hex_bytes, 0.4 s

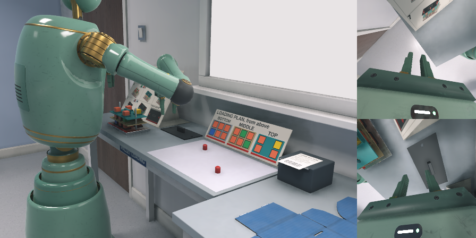R -44 338 1451, 2 100 5, 92 -3 39, 44. L -379 284 1867, 1 100 0, -26 1 -97, 20. Base. Camera 441, 0 25 97, 100 0 0

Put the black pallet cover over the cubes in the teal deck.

6E18EA9538727B158F998800800800800800800D10800800800
